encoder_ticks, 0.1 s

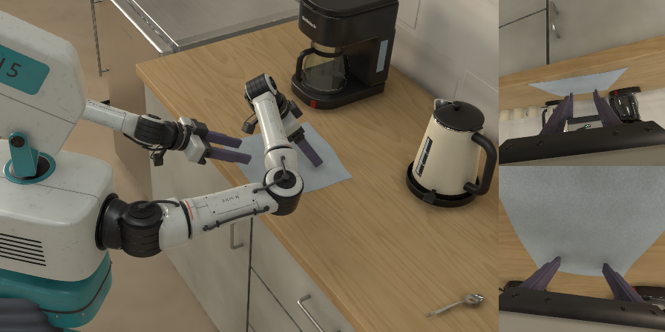R joints 86 54 -73 81 -128 96 -104, 599 -483 899, 31 -45 -84, 82 58 0, 104. L joints 100 -13 -99 80 -135 39 -111, 488 -330 942, 51 -72 -47, 82 58 0, 56. Torso joints 237. Camera -942 -681 2126, 75 17 -64, 25 -97 3
3021,2662,1217,2974,596,3142,861,104,3183,1903,921,2963,509,2495,786,56,237

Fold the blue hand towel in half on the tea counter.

3028,2663,1220,2972,602,3144,848,94,3159,1869,911,2919,485,2497,800,56,237
